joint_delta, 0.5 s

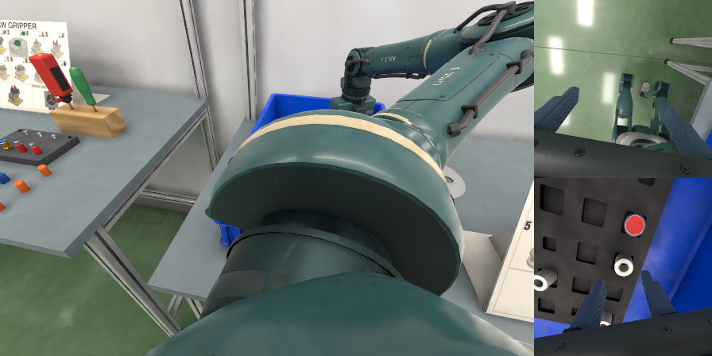R joints 65 132 -94 81 -69 71 1, 23 -718 96, 0 0 -100, -83 -56 1, 46. L joints 158 43 -121 99 138 -103 48, 353 220 407, 0 0 -100, 0 -100 0, 110. Torso joints 319. Base. Head -72 42. Camera 55 -80 473, 23 -71 -67, -95 -31 0

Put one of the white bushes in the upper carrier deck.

R523492466494489480503500 L500500500501500500500500 B500500500 E501500
